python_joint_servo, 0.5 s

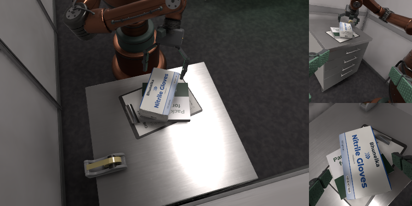R joints 43 77 -21 103 -134 113 92, 541 -549 149, 16 -59 -79, -97 -26 0, 138. L joints 36 43 -7 112 -67 78 -40, 438 64 279, -8 -94 -33, -100 7 4, 138. Torso joints 380. Camera 767 -987 839, -24 40 -88, 86 51 -1
right.servo_j([0.742, 1.338, -0.361, 1.805, -2.335, 1.980, 1.605])
right.gripper.move(0.138)
left.servo_j([0.632, 0.753, -0.125, 1.954, -1.167, 1.367, -0.695])
left.gripper.move(0.138)
torso.move(0.380)

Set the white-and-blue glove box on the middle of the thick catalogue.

right.servo_j([0.712, 1.388, -0.500, 1.707, -2.263, 1.764, 1.637])
